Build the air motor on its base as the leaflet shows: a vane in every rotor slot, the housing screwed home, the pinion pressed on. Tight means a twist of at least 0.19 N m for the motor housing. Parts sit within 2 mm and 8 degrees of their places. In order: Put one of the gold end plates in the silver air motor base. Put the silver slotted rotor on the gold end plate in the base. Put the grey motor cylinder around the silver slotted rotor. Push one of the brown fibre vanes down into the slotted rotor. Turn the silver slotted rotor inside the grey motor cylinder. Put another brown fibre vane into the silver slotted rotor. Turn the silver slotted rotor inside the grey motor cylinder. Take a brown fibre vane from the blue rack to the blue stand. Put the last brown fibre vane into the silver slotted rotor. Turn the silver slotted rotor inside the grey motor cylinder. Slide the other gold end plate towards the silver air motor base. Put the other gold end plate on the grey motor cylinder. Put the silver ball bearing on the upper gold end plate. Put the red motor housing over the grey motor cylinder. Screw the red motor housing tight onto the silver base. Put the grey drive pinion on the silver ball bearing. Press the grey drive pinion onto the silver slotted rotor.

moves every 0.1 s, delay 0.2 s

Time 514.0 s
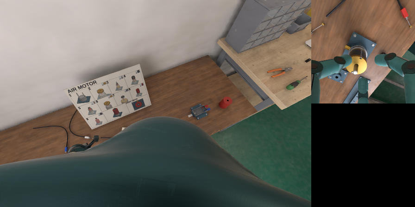C564 R427672259500600499538499407044t500470652i526515652m474515652e492643245

R546510518500517500500t500507498i491495497m509495497
R547512518500517499500t500499501i501501501m499500501
R547513518500518499500
R545514517501518499500
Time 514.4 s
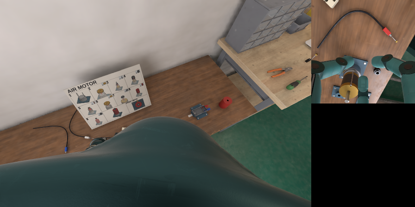C564 R446675267499600499517499401031t500475651i520512651m480512650e507644245

R542514515501519500500
R540514512501519499500
R539513510500519499500
R537513509500519499500
